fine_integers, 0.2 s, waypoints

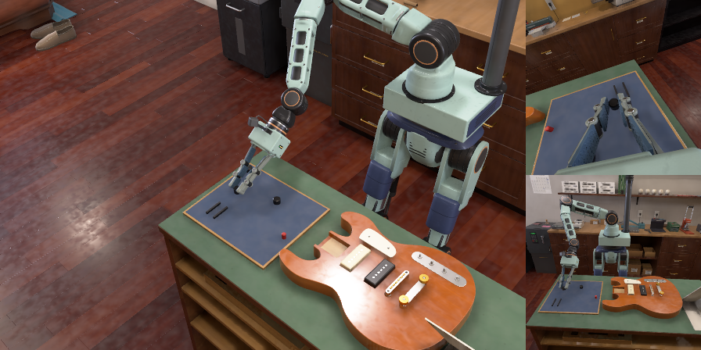R 568 -257 918, 80 -6 -59, -9 -100 -1, 21. Base. Camera 1390 715 2097, -51 -54 -67, -68 73 -7
56849,-25713,91835,27717,-1294,14077,2092,0,0,0

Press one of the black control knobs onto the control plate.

56561,-24384,91935,27720,-1296,14075,1102,-7,-7,0
